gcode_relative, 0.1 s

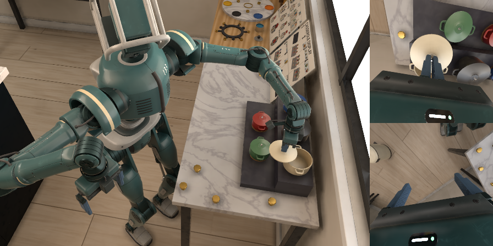R 275 -381 379, 0 0 -100, 0 100 0, 110. L 565 248 201, 0 0 -100, -40 92 0, 5. Base. Camera 737 -598 1216, -41 52 -75, 78 63 1

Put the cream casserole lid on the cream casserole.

T2 G91 G1 X10.3 Y6.4 Z0.3 A-0.1 B0.1 C0.9 S0.0
